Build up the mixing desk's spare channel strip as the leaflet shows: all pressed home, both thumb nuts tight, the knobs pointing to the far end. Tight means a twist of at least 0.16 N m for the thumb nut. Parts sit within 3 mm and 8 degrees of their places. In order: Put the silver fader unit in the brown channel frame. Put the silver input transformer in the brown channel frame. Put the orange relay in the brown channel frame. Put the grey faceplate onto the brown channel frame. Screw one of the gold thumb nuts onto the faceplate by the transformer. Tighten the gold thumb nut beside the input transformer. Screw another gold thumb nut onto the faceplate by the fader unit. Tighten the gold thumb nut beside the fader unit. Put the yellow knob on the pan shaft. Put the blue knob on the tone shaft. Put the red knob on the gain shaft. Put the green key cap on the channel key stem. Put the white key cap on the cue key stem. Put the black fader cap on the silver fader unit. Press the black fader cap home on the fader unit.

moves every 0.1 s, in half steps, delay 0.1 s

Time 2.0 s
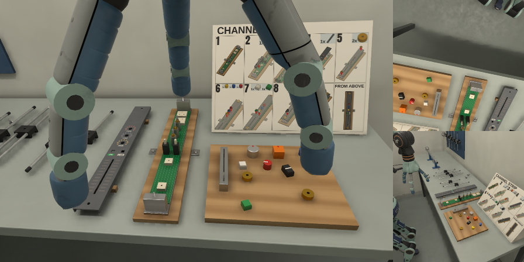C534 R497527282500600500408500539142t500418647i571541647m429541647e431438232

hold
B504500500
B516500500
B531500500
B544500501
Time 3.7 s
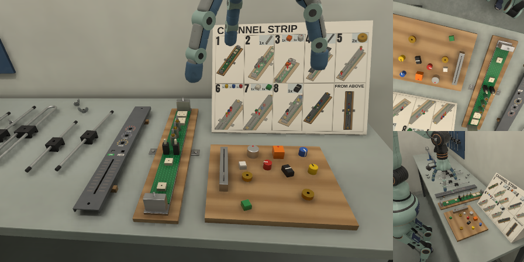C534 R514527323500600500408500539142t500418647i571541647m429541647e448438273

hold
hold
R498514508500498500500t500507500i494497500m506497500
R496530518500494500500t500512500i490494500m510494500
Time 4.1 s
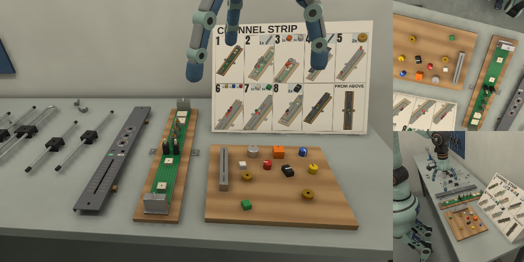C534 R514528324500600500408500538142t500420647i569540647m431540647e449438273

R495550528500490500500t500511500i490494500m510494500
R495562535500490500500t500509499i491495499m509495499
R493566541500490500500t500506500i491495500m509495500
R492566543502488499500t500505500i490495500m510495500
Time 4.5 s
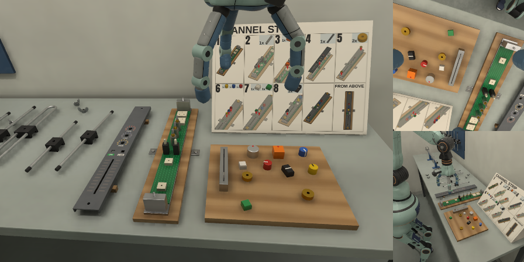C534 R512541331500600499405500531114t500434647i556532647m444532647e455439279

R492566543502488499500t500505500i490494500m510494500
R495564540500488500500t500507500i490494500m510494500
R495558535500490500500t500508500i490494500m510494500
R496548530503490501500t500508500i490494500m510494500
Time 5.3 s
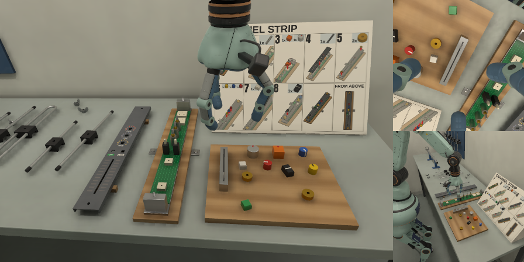C534 R510560343500600500402500519069t500451647i534519647m466519647e465444292

Rt500512500i496498500m504498500
Rt500512500
Rt500505498i490494497m510494497
R500502500t500505500i495497500m505497500
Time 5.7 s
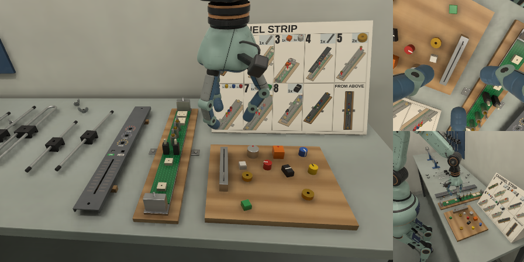C534 R510560343500600500402500519051t500465647i529517647m471517647e465444292

R500512504t500504500i496498500m504498500
R499526510500498500500t500503501
R495542516500496500500t500505500
R495554519500494500500t500503500
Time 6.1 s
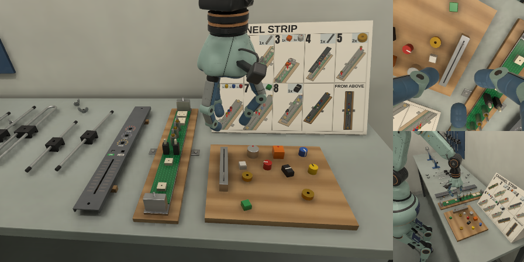C534 R510566345500600500402500518040t500470647i523514646m477514646e467446295

R493558520500494500500t500505499i493496498m507496498
R495558519500496500500t500502500i500499500m500499500
R495558519500496500500t500504499i496497499m504497499
R496556518502494499500t500500501i503502501m497502501
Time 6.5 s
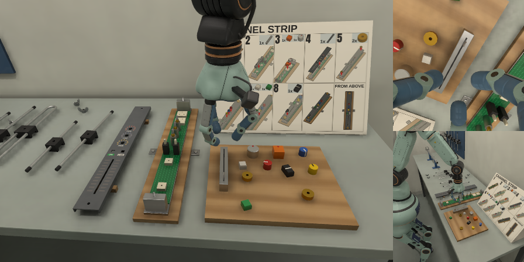C534 R508578349500600499401500514033t500474646i521511646m479512646e472451304

R497548515
R496542514500496500500i503502501m497502501
R497530511
R499522507
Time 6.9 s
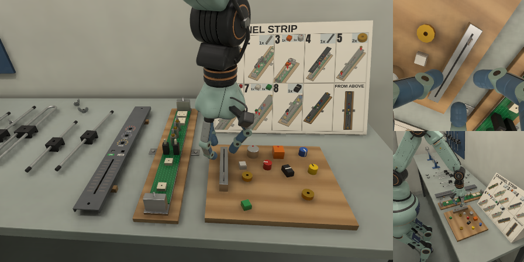C534 R508587353500600499401500511037t500473647i523513646m477513646e476456310

hold
R500504500
hold
hold
R500508504t500498500i502501500m498501500
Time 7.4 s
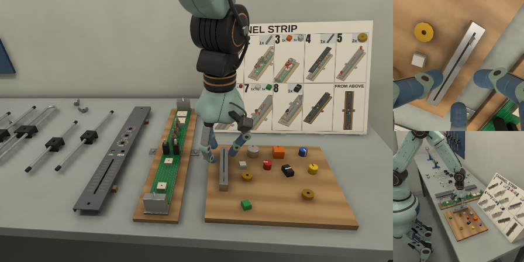C534 R508589353500600500401500511037t500473647i523513647m477513647e476457311

R502518508
R504530511
R505536513500498500500
R503534510
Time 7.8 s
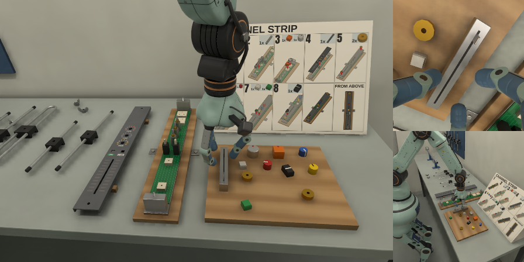C534 R508593354500600500401500511040t500472647i524514647m476514647e478459314

R502530503
R501524502
R500516500
R500506500
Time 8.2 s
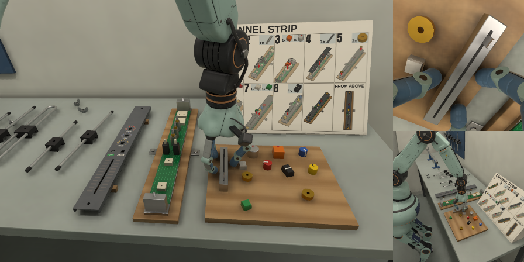C534 R509600356500600500401500510041t500472647i525514647m475514647e481464318

hold
hold
Rt500506500i496497500m504497500
hold
Rt500506500i496498500m504498500
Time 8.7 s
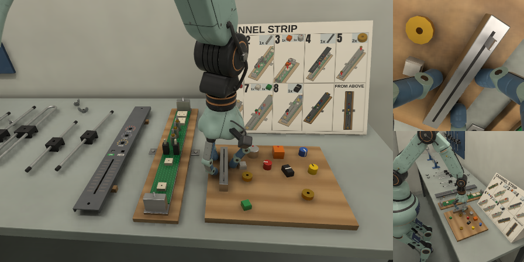C534 R509600356500600500401500510034t500476647i522512647m478512647e481464318

Rt500506500i495498500m505498500
Rt500506499i495498500m505498500
Rt500501499i496497500m504497500
Ri495497500m505497500
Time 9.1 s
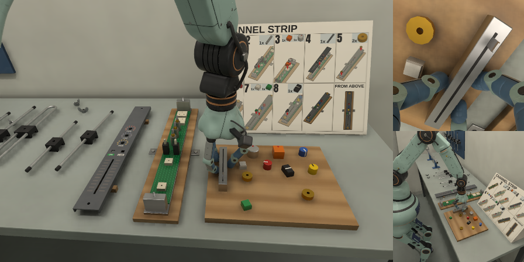C534 R509600356500600500401500510026t500479647i518511647m482511647e481464318

Ri495497500m500499500
R500502500i495496500
Ri494496499
Ri494496499
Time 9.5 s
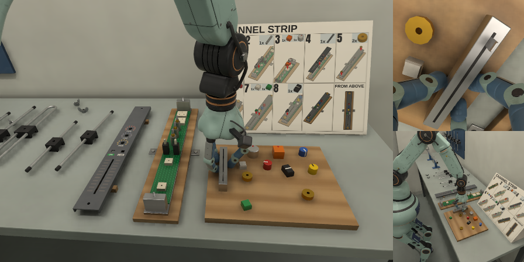C534 R509600356500600500401500510023t500478647i514509648m483510647e481464318

Ri494495499
Rt500506498i494495496m507496497
R501494502t500516493i483488488m519490490
R501482502t500525487i473483478m527484481
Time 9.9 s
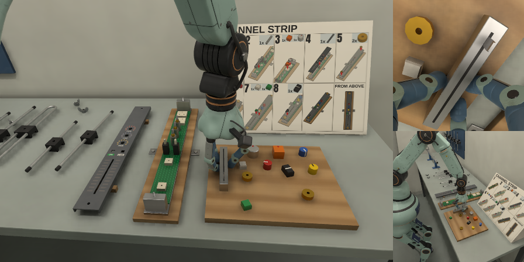C534 R509600356500600500401500510018t500478647i510508647m486509646e481464318

R496464497t500527485i474481478m523484482
R488448495i477482479m521485483
R471454493t500526486
R449474492
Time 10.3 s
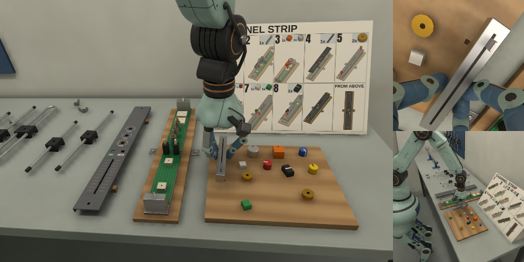C534 R506591355500600500401500510010t500479646i504507644m493507643e476458313

R438490491
R436496492
R436498492
R433498492
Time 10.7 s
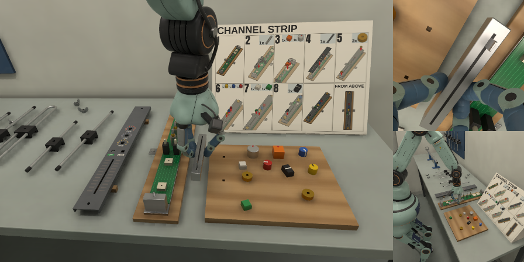C534 R492589353500600500401500510010t500479646i504507644m493507643e469454311

R432498490
R436500488
R447506491
R460516495
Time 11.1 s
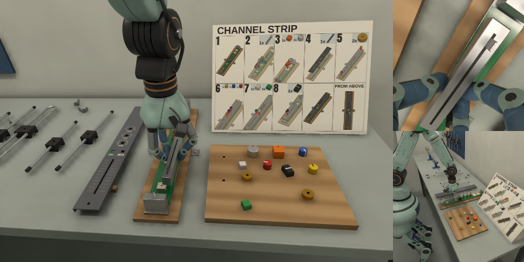C534 R479590351501600500401501510010t500479646i504507644m493507643e463452310

R478522498
R492522498
R497514499
R500506500
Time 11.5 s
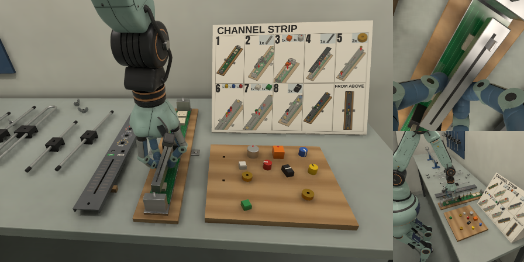C534 R476594350500600500401500510010t500479646i504507644m493507643e463454313

hold
hold
R500502500499498498500
R500504500495496496500
R497504499493494492500
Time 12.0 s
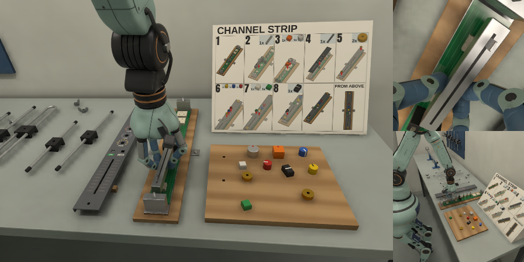C534 R476594350501600499400501509010t500479646i504507644m493507643e463454314

R499504498493496492500
R499502498495498496500
hold
R500500500
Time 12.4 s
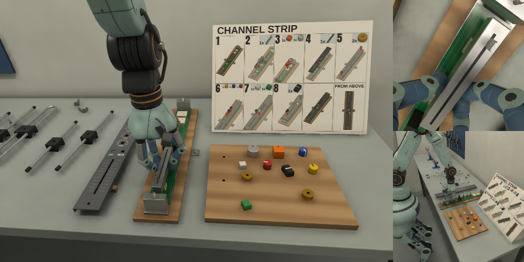C534 R476595350505600495400505507010t500479646i504507644m493507643e462455315

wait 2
R500502500
R500504500
R499504498
R499504498
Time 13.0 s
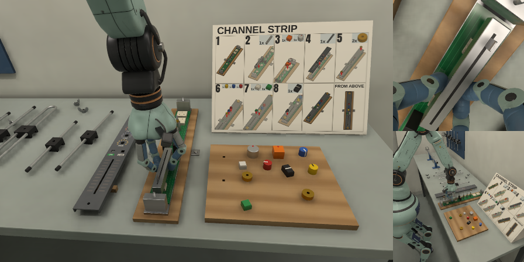C534 R476596350505600495400505507010t500479646i504507644m493507643e462455316

R500506500
R503506501
R502506499
R500504500
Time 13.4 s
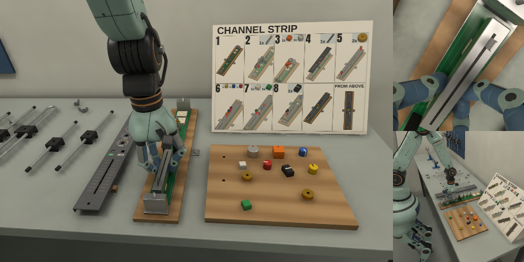C534 R476597350505600495400505507010t500479646i504507644m493507643e462456317

R500506500
R502508499
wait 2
R502508499
R500510500
R500512500
hold
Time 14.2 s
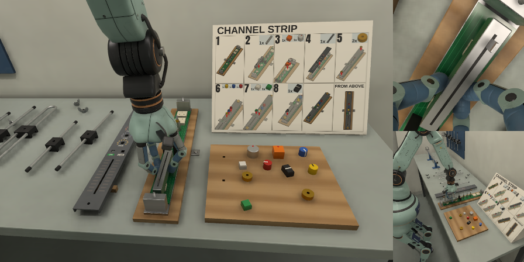C534 R476597350505600495400506507010t500480646i504508643m493507642e462456317

R502514499
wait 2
R501510497
R501506497
R501504497
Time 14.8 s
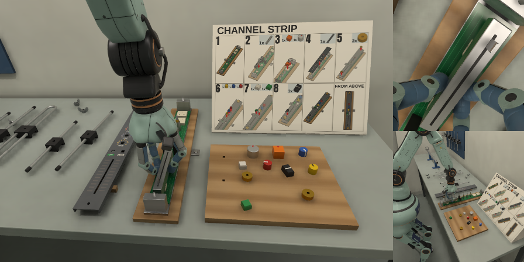C534 R476597350505600495400506507010t500480646i503508643m493508643e462456317

R502500499
R502498499
R501496497
R499494498
hold
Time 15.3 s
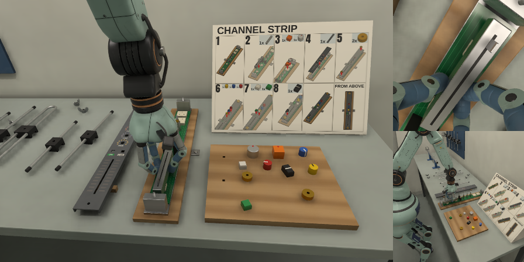C534 R476597350505600495400505506010t500480646i503508644m493508643e462456317

hold
Rt500513494i488490491m511491492
Rt500499500i499500500m501500500
Rt500498500i502501500m498501500
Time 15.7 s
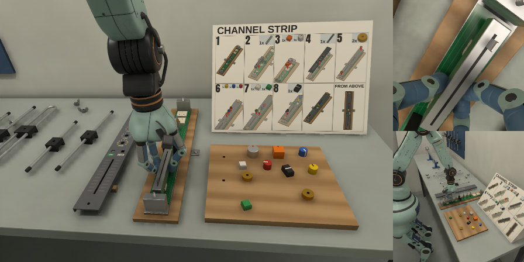C534 R476596350505600495400505506010t500480646i504508644m493508643e462456316

Rt500497500i503502500m497502500
Rt500491500i514507501m489505501
Rt500489500i517506502m487505503
Rt500495500i515504502m488504503
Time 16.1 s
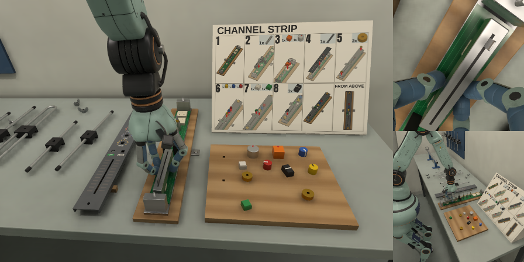C534 R476596350505600495400505507026t500472647i512512645m486511644e462456316

Rt500502500i509501501m492502502
hold
Rt500502500i502500500
hold
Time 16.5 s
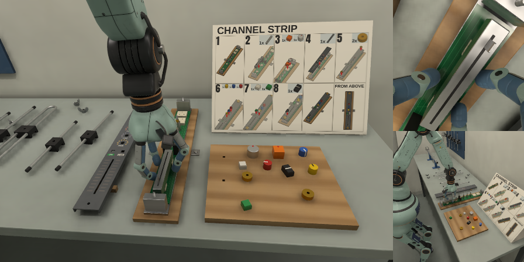C534 R476596350505600495400505507040t500471647i523515646m477514646e462456316

Ri501500500
Rm499500500
R502492499500498500500
R503476501501498502500
R511458503502496503500
R523444508502490503500
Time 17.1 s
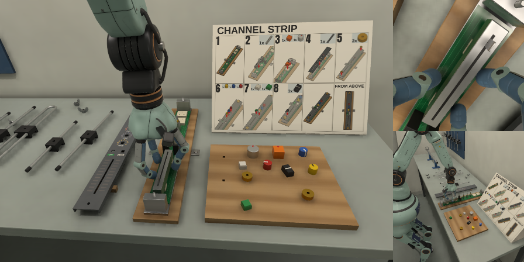C534 R476594350505600495400505506041t500471647i525515646m475514646e462454314

R542454513502486503500
R563478518502484503500
R577496523502482503500
R581504526502480503500
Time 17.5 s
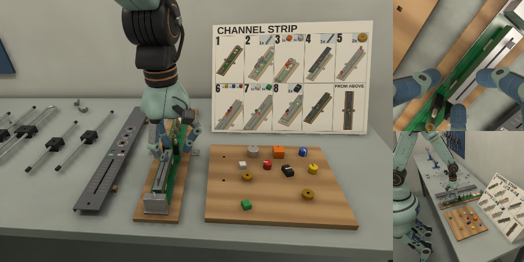C534 R487585353502600498400502494041t500471647i525515646m475514646e466452309

R580506524503480501500
R579504522503480501500
R579502522503480501500
R580500524502480499500
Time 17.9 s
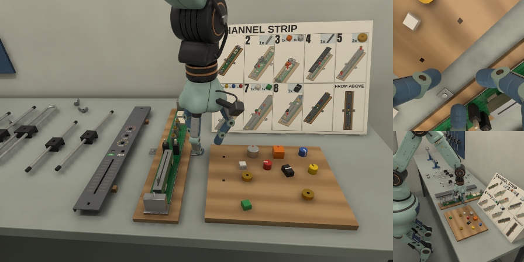C534 R504586358500600499402500479041t500471647i525515646m475514646e475457313

R582500523502480499500
R582502523500480500500
R578514520500482500500
R564532519501486497500
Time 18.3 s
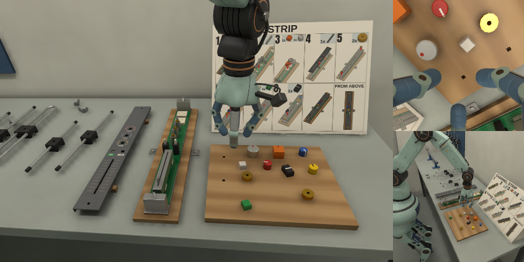C534 R522586364499600500406499465041t500471647i525515646m475514646e484464316

R541546516501490497500
R516552507
R501548502
R498536501
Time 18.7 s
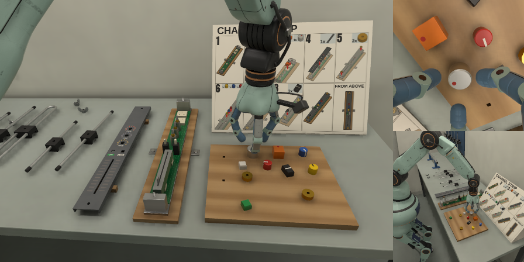C534 R529595366500600500409500459041t500471647i525515646m475514646e489471320

R498522501
hold
R498502501
hold
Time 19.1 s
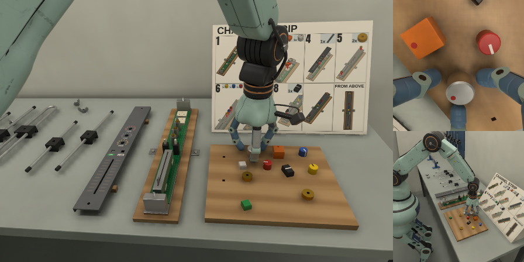C534 R529600366500600500409500459041t500471647i525515646m475514646e490474322

hold
R501500497t500505500i496497500m504498500
R500498496
R498498497t500505500m504498500
Rt500505500i496498500m504498500
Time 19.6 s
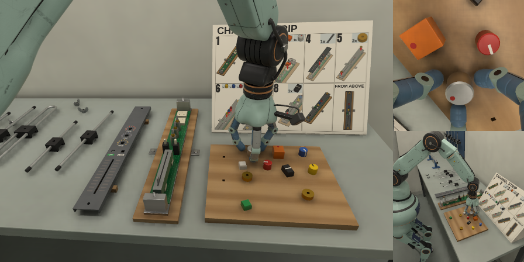C534 R529600366500600500409500459034t500476647i522512647m478513647e490473322

Rt500505500i496498500m504498500
Rt500505500i496498500m504498500
Rt500499500i499500500m504497500
Rt500499500m504497500
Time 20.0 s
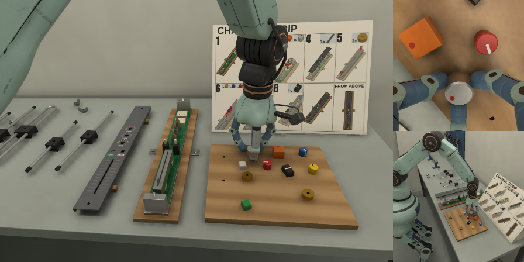C534 R529600366500600500409500459026t500480647i519511647m483510647e490473322

R500498500m504497500
R500486500t500507498i492495497m506497497
R500470500t500515494i482489491m515492491
R491452505t500520490i476486485m521488485
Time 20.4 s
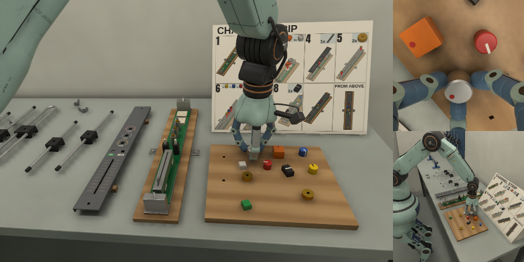C534 R529598366500600500409500459023t500479647i518511647m485508647e489471321

R482444513i477486486m520488486
R465460527m520489487
R449482536m519489488
R441492542
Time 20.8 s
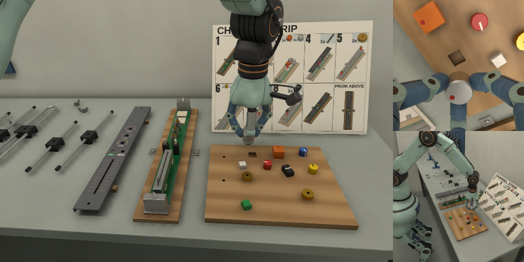C534 R523589370500600500409500459021t500481646i517511646m486508645e483467320

R439494543t500519490i477485485m521488486
R438494541t500522489i474483483m523486484
R437494540t500524487i471482480m526485481
R440494540t500525486i470481478m527484480
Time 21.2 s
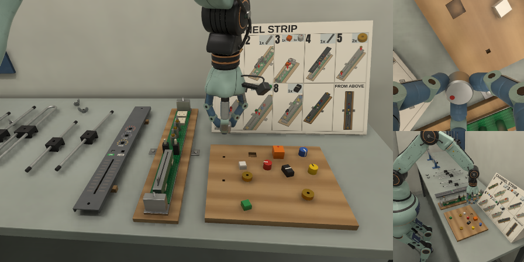C534 R510587379500600500409500459021t500481646i517511646m486508645e476466323

R442494544
R447496548
R451498552
R461500557
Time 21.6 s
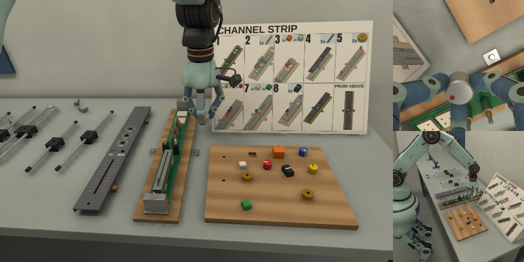C534 R498586388500600500409500459021t500481646i517511646m486508645e471468328

R466502563
R468504566
R468504566
R470502565
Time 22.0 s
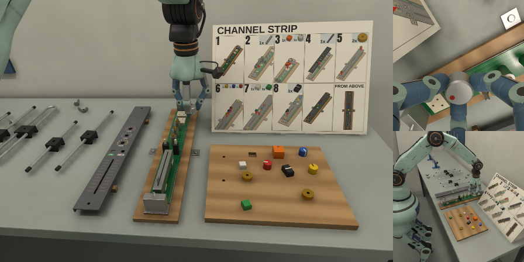C534 R491587400500600500409500459021t500481646i517511646m486508645e469473333

R471504562
R478514547
R486524528
R493528513
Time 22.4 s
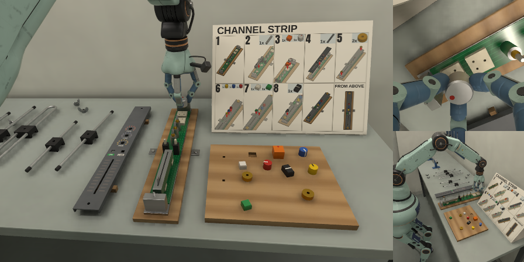C534 R484589413500600499409500459021t500481646i517511646m486508645e466483341

R497524502
R499512498
hold
hold
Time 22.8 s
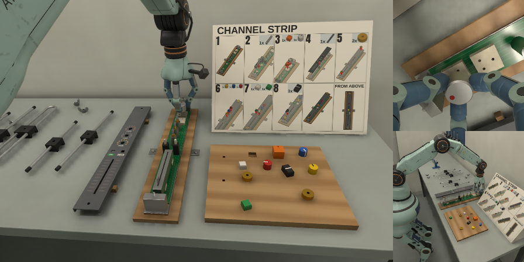C534 R484593414500600500409500459021t500481646i517511646m486508645e466485342

R501502502499502498500
R499504503
R499506503496502497500
R499506503496504497500
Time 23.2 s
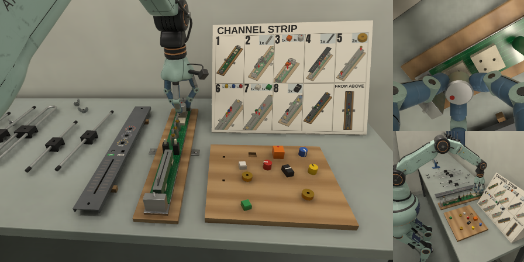C534 R484594415501600499408501460021t500481646i517511646m486508645e466486343

R499504503495504496500t500523488i473482481m524486484
R499502503t500518491i479485486m518489489
R499502503
hold
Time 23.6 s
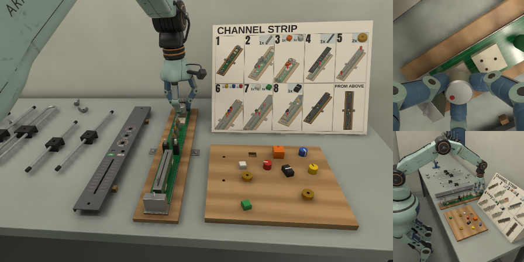C534 R484595415503600496407502462021t500481646i517511646m486508646e465488344

hold
R500502500499502498500
R501504497
R501504497
R500504500
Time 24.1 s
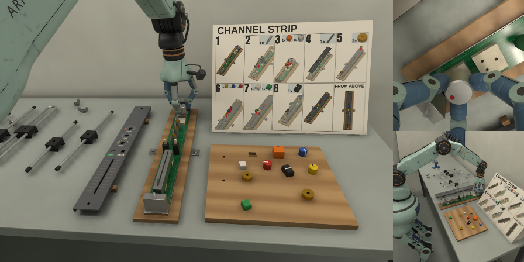C534 R484595415504600496407502463021t500481646i517511646m486508646e465489344

R500504500
R500504500
R500506500
R500506500
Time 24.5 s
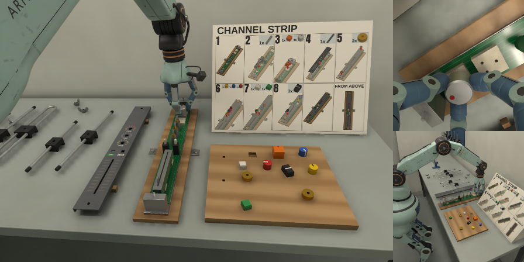C534 R484596415504600496407502463021t500481646i517511646m486508646e465489345

R500506500t500520489i477483484m519489488
R500508500t500522488i475482482m522487486
R502510499t500524486i472480479m525486483
R502512499t500525486i471480478m526485482
hold
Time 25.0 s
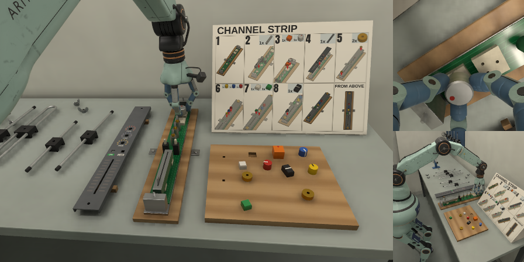C534 R484597415504600496407502463020t500481646i517511646m486508645e465489345

Rt500525486
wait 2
R500508500
R500502500
R500500500
R501496497
Rt500523488i474481481m523486485
Rt500521489i477482483m520488487
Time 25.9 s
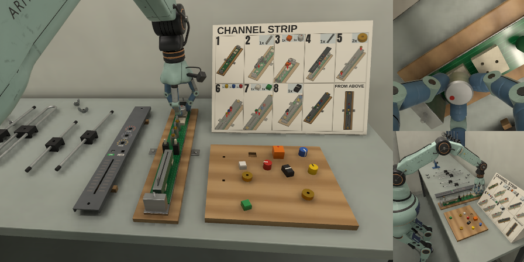C534 R484596415504600496407502463021t500481646i517511646m486508646e465489344

Rt500523487i474481480m523486484
Rt500525485i471479478m526485482
Rt500520490i477484485m520488488
Rt500507497i492494496m507496497
Rt500499500i501500500m499500500
Rt500497500i503501500m497501500
Rt500495500i504502500m496502500
Rt500492500i508504500m491506500
Ri505503500m491506500
